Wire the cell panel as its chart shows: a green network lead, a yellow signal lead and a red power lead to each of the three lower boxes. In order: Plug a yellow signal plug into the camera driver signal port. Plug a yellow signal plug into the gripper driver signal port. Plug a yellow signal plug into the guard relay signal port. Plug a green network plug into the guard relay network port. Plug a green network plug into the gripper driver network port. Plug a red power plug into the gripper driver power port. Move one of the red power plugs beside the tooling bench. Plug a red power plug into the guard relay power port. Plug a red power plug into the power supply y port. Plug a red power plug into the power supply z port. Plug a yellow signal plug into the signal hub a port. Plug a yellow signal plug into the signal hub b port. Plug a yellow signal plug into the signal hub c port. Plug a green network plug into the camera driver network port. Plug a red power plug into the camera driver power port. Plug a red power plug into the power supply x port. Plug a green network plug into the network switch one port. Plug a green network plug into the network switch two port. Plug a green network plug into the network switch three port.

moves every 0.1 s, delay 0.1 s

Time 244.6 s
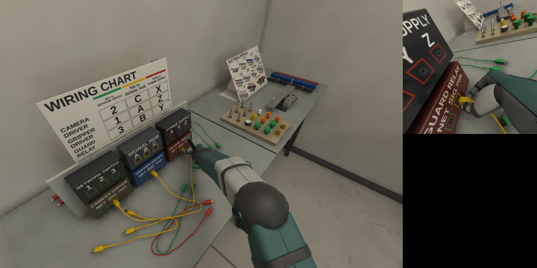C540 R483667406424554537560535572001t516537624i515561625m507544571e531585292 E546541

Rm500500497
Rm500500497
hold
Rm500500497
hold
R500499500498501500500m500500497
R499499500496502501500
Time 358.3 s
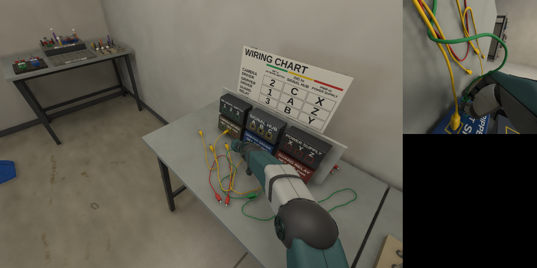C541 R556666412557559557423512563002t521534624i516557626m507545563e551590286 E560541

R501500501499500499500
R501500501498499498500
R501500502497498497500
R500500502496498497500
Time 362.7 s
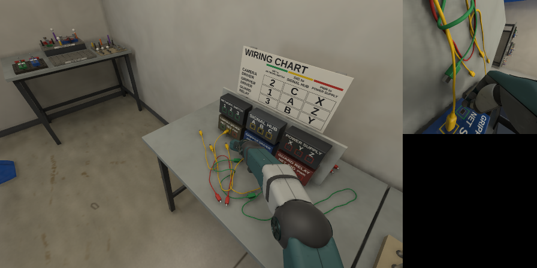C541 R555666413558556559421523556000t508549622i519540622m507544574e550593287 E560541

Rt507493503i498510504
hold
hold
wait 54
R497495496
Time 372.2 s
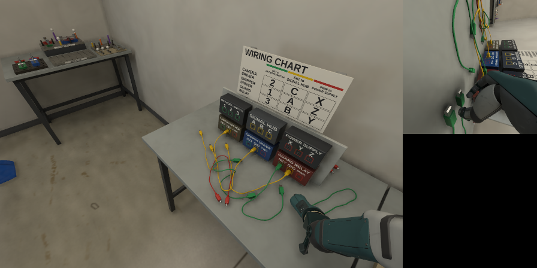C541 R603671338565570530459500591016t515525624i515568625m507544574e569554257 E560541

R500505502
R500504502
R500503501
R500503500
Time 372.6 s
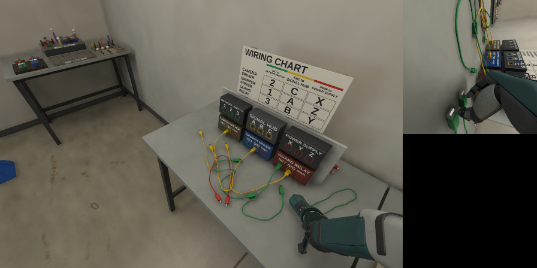C541 R603673338565570530459500591016t515525624i515568625m507544574e570556258 E560541

hold
R500502500
R500502500
R500503500
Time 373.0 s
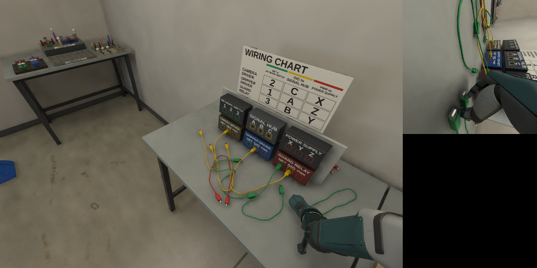C541 R603674339565570530459500591016t515525624i515568625m507544574e570557259 E560541

R500502500
R500502500
R500502500
R500500500
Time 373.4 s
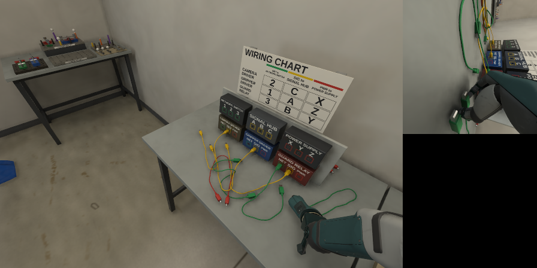C540 R603675339565570530459500591016t514525624i515568625m507544574e570557260 E560541

Ri500501500
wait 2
Rt501500500
hold
Rt501505500i500497500
Ri500496500
hold
Rt501505500i500496500
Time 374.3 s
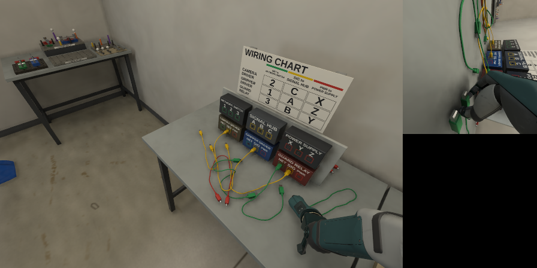C541 R603675339565570530459500591011t515529624i515566625m507544574e570557260 E560541

Rt500504500i500496500
Rt500505500i500496500
Rt500505500i500496500
Rt501500500
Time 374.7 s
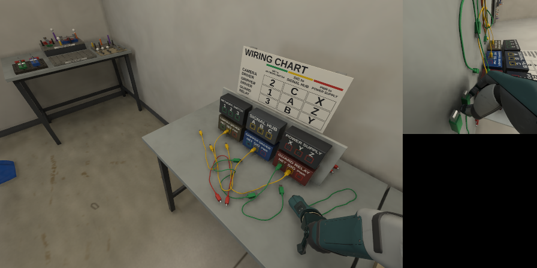C541 R603675339565570530459500591005t515533625i515562625m507544574e570557260 E560541

Rt502512496i502488496m500500499
Rt504526489i505475489m500500497
R501495499
R501487498t502517494i503485494m500500497
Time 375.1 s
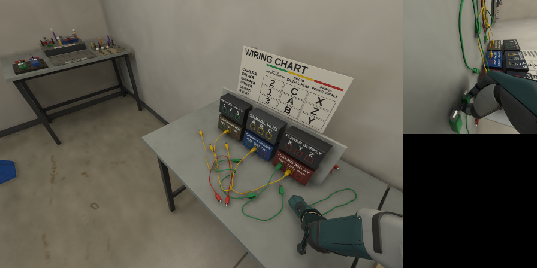C541 R603675339565570530459500591002t515535624i516560625m507544573e570557260 E560541

R502477498500502502500m500500497
R502468498501503504500i503484494m500500497
R503462497502506506500m500500497
R504460496503508509500
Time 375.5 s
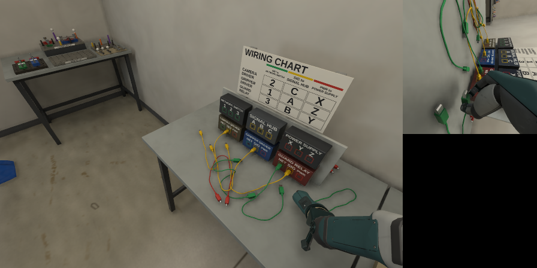C541 R604665338564572528462497592002t515535624i516560625m507544569e568552253 E560541

R504463496504510511500m500500497
R503467497505510512500
R503471499505511513500m500500497
R504473499505511513500
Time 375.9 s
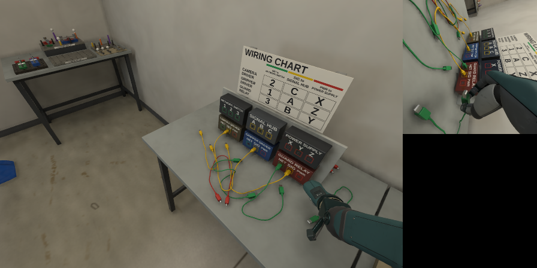C541 R604650336555580525476487596002t515535624i516560625m507544566e565545242 E560541

R504475499506511513500m500501497
R504477498506511512500
R505479497505511512500
R505480496505511512500
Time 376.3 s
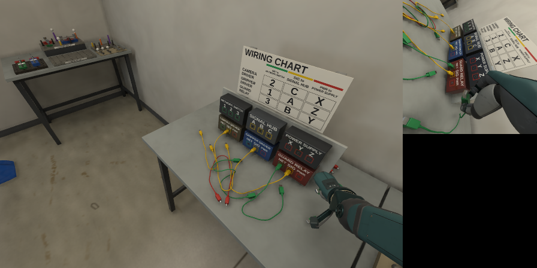C541 R605640336543587524495476597003t515535624i516560625m507545563e563541235 E560541

R504479496506511512500
R504479497506511512500
R504479498506511512500
R504479499506511512500
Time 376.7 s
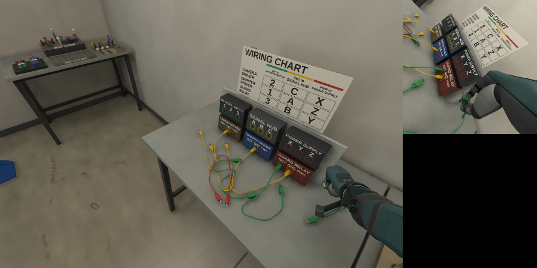C541 R607632334531592525515469594003t515535624i516560625m507545563e561539229 E560541

R504479498506510512500
R504479497506510512500
R503479496506511512500
R503479496506511512500
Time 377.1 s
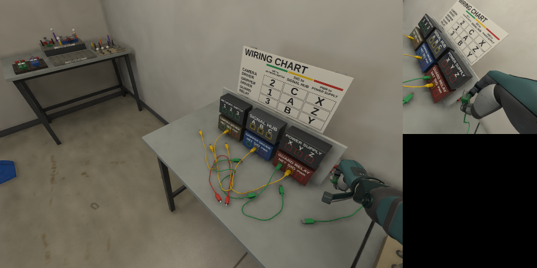C541 R607623334518594530535466587003t515535624i516560625m507545563e560538224 E560541

R503478496506511512500
R503476496507510512500
R503475496507510512500
R503473496507510512500
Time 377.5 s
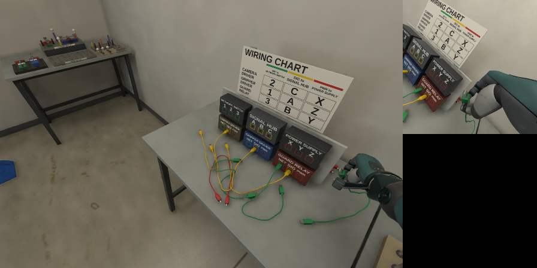C541 R608614332507593537554466577003t515535624i516560625m507545563e557536219 E560541

R503470496507510512500
R502467496507510512500
R501464496507510512500
R502461496508510512500
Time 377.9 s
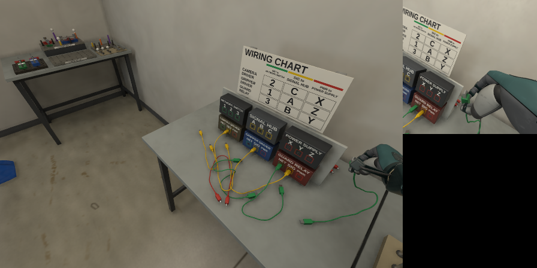C541 R608601331496589546570470565003t515535624i516560625m507545563e555536213 E560541

R503459496509510511500
R503461496509510511500
R502460496509509511500
R502458496509509511500
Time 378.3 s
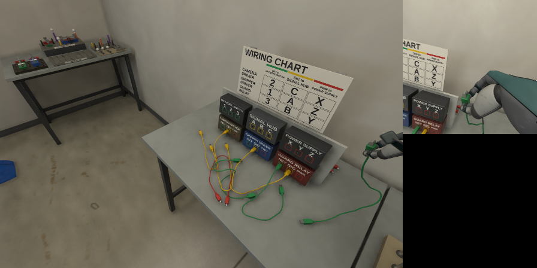C541 R609584330489581558583475550003t515535624i516560625m507545563e552535207 E560541

R502458495510509510500
R502459495510508510500t503518493i503482493
R502459496509507509500
R501457496509506507500t503516494i502484494
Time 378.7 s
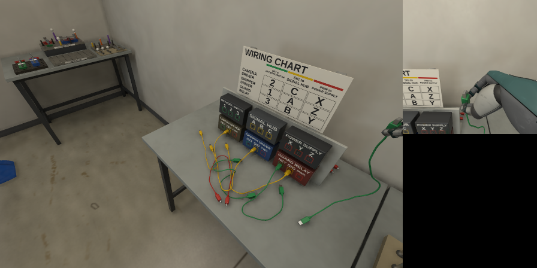C541 R610566329485570570591483537003t515535624i517560625m507545563e549535203 E560541

R501456497509505506500t503518494i502482493
R500456498508504504500t502516495i501484494
R499457498506502502500t503518493i502482493
R497457498505501500500
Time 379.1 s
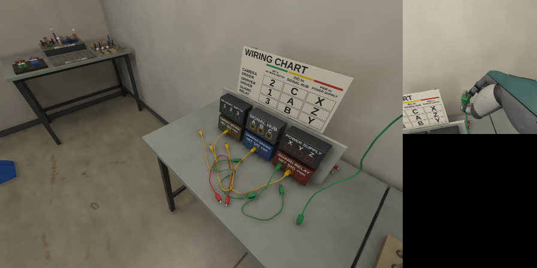C541 R610547328485560578595486529003t515535624i516560625m507545563e548536201 E560541

R498456497505501499500t503516494i503484494
R500457497505501498500t503520492i503480492
R500457498505500497500t502516494i502484494
R498456498505500497500
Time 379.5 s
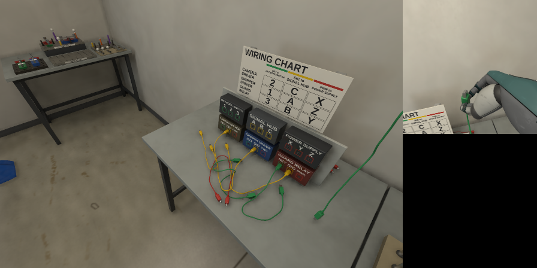C541 R609529327487555582595483527003t516535624i516560625m507545562e548535201 E560541

R497456499505500497500t502518493i503482493
R497457500505499497500
R497462500505499497500t503520492i504480492
R497466500505499498500t503524491i504477490
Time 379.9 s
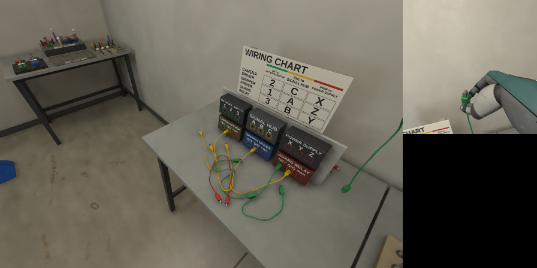C541 R608511327488550586594477526003t515535624i516560625m507545562e550535204 E560541

R497473499504500498500t503523491
R498481499503500499500t502517494i499482493
R499490500t505516494i495482492
Rt508514495i497483493
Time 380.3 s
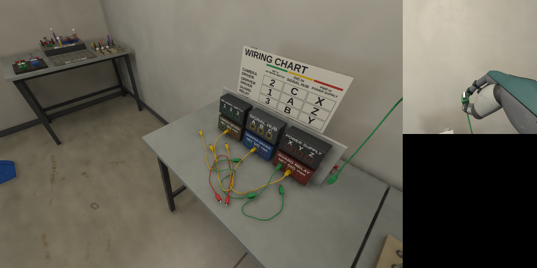C541 R607500327489546588593474525001t512536623i519560625m507545562e552535207 E560541

Ri502484494
hold
hold
Rt501516494
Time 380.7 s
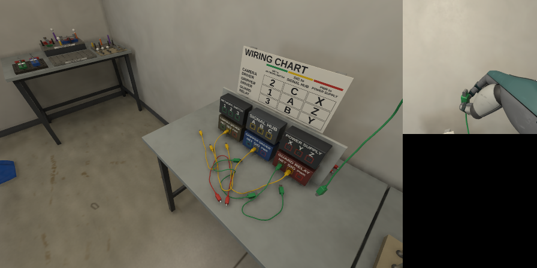C541 R607500327489546588593474525003t518535624i516560625m507545562e552535207 E560541

hold
hold
hold
hold
